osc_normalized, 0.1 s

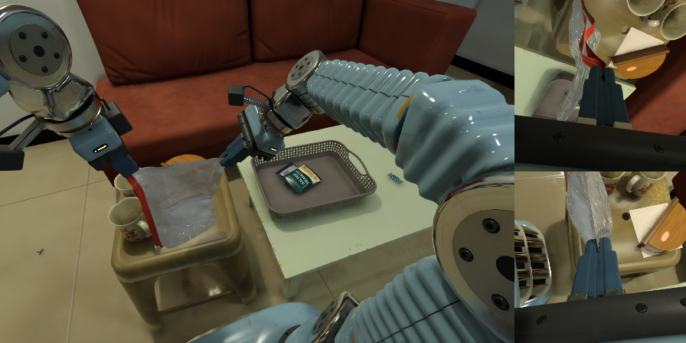R 411 -114 725, 26 63 -73, 96 -8 27, 2. L 412 65 770, 24 -12 -96, 94 29 19, 1. Camera 47 -31 1061, 65 -26 -71, -37 -93 0

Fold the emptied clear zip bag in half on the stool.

[0.002, -0.011, 0.020, -0.049, -0.012, 0.002, 0.99, -0.012, 0.014, -0.025, 0.039, -0.043, -0.101, 1.00]
